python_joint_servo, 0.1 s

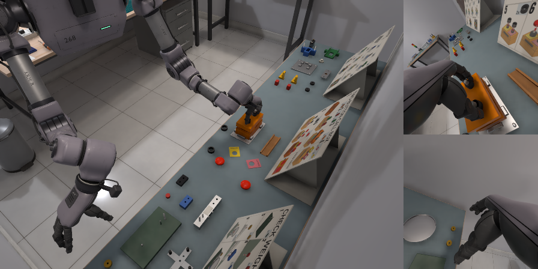R joints 28 1 97 140 111 -110, 562 -289 1039, 11 -1 -99, 5 -100 2, 96, tips 15 -12 123, 26 105 124, 5 106 125, -16 106 122, -40 102 103. L joints 10 14 81 -23 -99 100, 419 478 892, 0 0 -100, 26 -96 0, 71, tips 15 -3 125, 24 -88 126, 5 -90 125, -12 -43 56, -28 -40 51. Torso joints 576. Base. Camera 988 -228 1720, -55 41 -73, 62 79 -2
right.servo_j([0.487, 0.022, 1.701, 2.451, 1.940, -1.928])
right.gripper.move(0.096)
right.move_thumb(0.015, -0.012, 0.123)
right.move_index(0.026, 0.105, 0.124)
right.move_middle(0.005, 0.106, 0.125)
right.move_ring(-0.016, 0.106, 0.122)
right.move_little(-0.040, 0.102, 0.103)
left.servo_j([0.168, 0.241, 1.418, -0.396, -1.723, 1.745])
left.gripper.move(0.071)
left.move_thumb(0.015, -0.003, 0.125)
left.move_index(0.024, -0.088, 0.126)
left.move_middle(0.005, -0.090, 0.125)
left.move_ring(-0.012, -0.043, 0.056)
left.move_little(-0.028, -0.040, 0.051)
torso.move(0.576)
base.move(0.000, 0.000, 0.000)

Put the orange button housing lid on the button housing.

left.servo_j([0.168, 0.238, 1.400, -0.398, -1.706, 1.753])
left.gripper.move(0.056)
left.move_thumb(0.016, -0.024, 0.124)
left.move_index(0.023, -0.078, 0.125)
left.move_middle(0.005, -0.080, 0.124)
left.move_little(-0.027, -0.040, 0.051)
